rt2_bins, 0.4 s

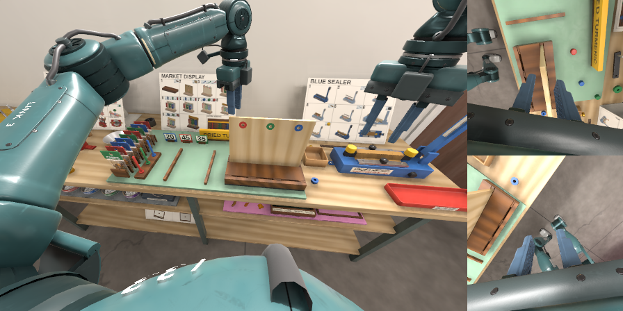R 443 -205 313, -5 -4 -100, -51 -86 6, 35. L 558 129 277, 3 0 -100, 97 -22 3, 30. Base. Head 14 42. Camera 111 20 489, 72 18 -67, 24 -97 0

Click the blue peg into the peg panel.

0 168 196 120 119 137 54 175 119 211 110 129 130 57 186 128 128 128 128 128
